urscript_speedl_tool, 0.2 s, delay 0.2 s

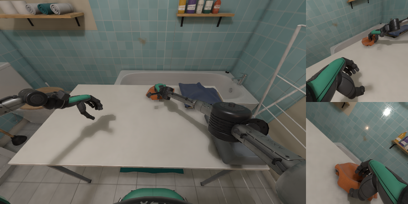R 32 525 619, -8 93 36, -19 -37 91, 48, tips 15 15 125, 21 78 125, 4 78 125, -12 79 121, -27 81 109. L -281 405 336, 34 94 -8, -21 0 -98, 47, tips 15 -16 124, 21 -78 125, 4 -78 125, -12 -78 122, -28 -80 109. Base. Head 0 41. Camera 573, 0 70 71, 100 0 0

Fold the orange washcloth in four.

speedl(in_tool([-0.002, -0.003, 0.017, 0.00, 0.00, 0.00]), a=5) # right
rq_move(127) # right
set_thumb([0.000, 0.000, 0.000]) # right
set_index([0.000, 0.000, 0.000]) # right
set_middle([0.000, 0.000, 0.000]) # right
set_ring([0.000, 0.000, 0.000]) # right
set_little([0.000, 0.000, 0.000]) # right
speedl(in_tool([0.000, 0.000, 0.000, 0.00, 0.00, 0.00]), a=5) # left
rq_move(129) # left
set_thumb([0.000, 0.000, 0.000]) # left
set_index([0.000, 0.000, 0.000]) # left
set_middle([0.000, 0.000, 0.000]) # left
set_ring([0.000, 0.000, 0.000]) # left
set_little([0.000, 0.000, 0.000]) # left
set_base([0.000, 0.000, 0.00])
set_head([0.00, 0.00])
